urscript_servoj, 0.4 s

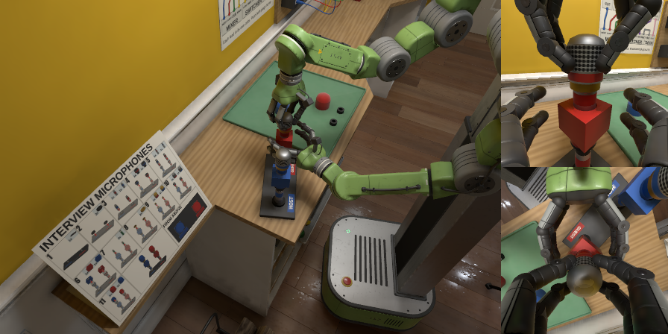R joints -29 6 42 67 115 153 96, 486 21 224, 0 -1 -100, 67 74 0, 19, tips 19 -17 145, 18 17 145, -18 17 145, -18 -17 146. L joints -4 -29 25 72 131 -49 -23, 482 24 162, 77 -64 0, -64 -77 0, 100, tips 19 58 147, 18 -58 146, -18 -58 147, -18 59 147. Torso joints 848. Base. Camera 435 830 946, 12 -64 -76, -98 -20 0
servoj([-0.4987, 0.1064, 0.7304, 1.1692, 2.0034, 2.6769, 1.6751]) # right
rq_move(217) # right
set_thumb([0.019, -0.017, 0.145]) # right
set_index([0.018, 0.017, 0.145]) # right
set_middle([-0.018, 0.017, 0.145]) # right
set_ring([-0.018, -0.017, 0.146]) # right
servoj([-0.0637, -0.5064, 0.4284, 1.2486, 2.2793, -0.8525, -0.3932]) # left
rq_move(53) # left
set_thumb([0.019, 0.058, 0.147]) # left
set_index([0.018, -0.058, 0.146]) # left
set_middle([-0.018, -0.058, 0.147]) # left
set_ring([-0.018, 0.059, 0.147]) # left
set_torso([0.848])
set_base([0.000, 0.000, 0.0000])

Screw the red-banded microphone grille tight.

servoj([-0.4990, 0.1060, 0.7345, 1.1656, 1.9998, 2.6818, 1.6731]) # right
rq_move(206) # right
set_thumb([0.019, -0.020, 0.145]) # right
set_index([0.018, 0.021, 0.145]) # right
set_middle([-0.018, 0.021, 0.145]) # right
set_ring([-0.018, -0.020, 0.146]) # right
set_index([0.018, -0.058, 0.147]) # left
set_middle([-0.018, -0.059, 0.147]) # left
set_ring([-0.018, 0.058, 0.147]) # left
set_base([0.000, 0.000, 0.0001])
